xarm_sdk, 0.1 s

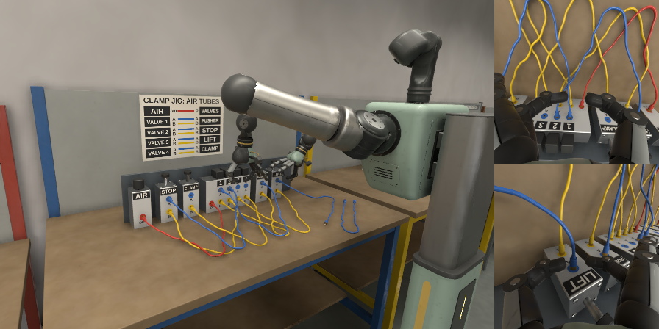R 616 15 123, 8 54 -84, -13 84 53, 26, tips 0 -24 128, 23 96 135, 0 20 131, -23 102 129. L 476 360 190, 8 0 -100, 0 100 0, 24, tips 0 22 129, 23 -103 129, 0 -20 131, -23 -102 130. Base. Camera -400 934 527, 80 -55 -25, -55 -83 4
right.set_servo_cartesian([616.1, 14.9, 123.0, 147.6, 7.8, -176.1])
right.set_gripper_position(178)
right.move_thumb(0.0, -23.9, 128.3)
right.move_index(23.0, 96.1, 134.8)
right.move_middle(0.0, 20.2, 130.5)
right.move_ring(-23.0, 102.3, 128.9)
left.set_servo_cartesian([476.5, 360.1, 190.1, 180.0, 4.8, -179.9])
left.set_gripper_position(160)
left.move_thumb(0.0, 21.6, 128.9)
left.move_index(23.0, -102.5, 128.8)
left.move_middle(0.0, -19.8, 131.0)
left.move_ring(-23.0, -102.1, 129.5)
base.move(0.0, 0.0, 0.0)

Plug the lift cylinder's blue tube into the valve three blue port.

right.set_servo_cartesian([574.3, 11.7, 133.9, 151.5, 8.7, -161.4])
right.set_gripper_position(162)
right.move_thumb(0.0, -22.3, 128.9)
right.move_index(23.0, 99.6, 131.5)
right.move_middle(0.0, 20.1, 130.5)
right.move_ring(-23.0, 101.7, 129.4)
left.set_servo_cartesian([476.2, 360.2, 190.2, 180.1, 4.9, -179.9])
left.set_gripper_position(162)
left.move_thumb(0.0, 22.3, 128.7)
left.move_index(23.0, -102.6, 128.7)
left.move_middle(0.0, -19.7, 131.0)
base.move(0.2, -0.1, 0.0)
